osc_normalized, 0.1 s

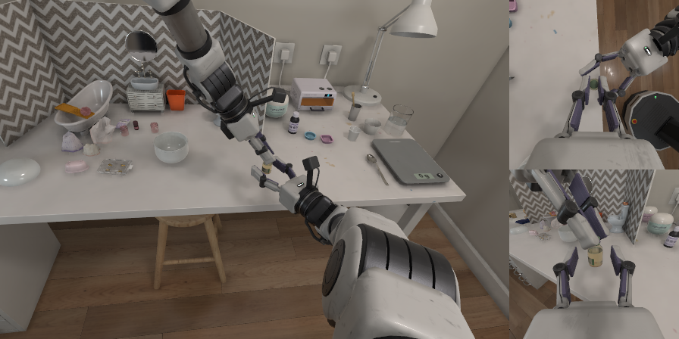R 694 160 872, 26 97 -4, 97 -26 0, 56. L 694 163 910, 38 -44 -81, -76 -64 0, 13. Camera 230 -96 1326, 64 40 -66, 60 -80 10

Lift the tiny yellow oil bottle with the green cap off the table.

[0.000, 0.000, 0.000, 0.000, 0.000, 0.000, -0.17, 0.000, -0.002, 0.002, 0.000, 0.000, 0.000, 0.99]
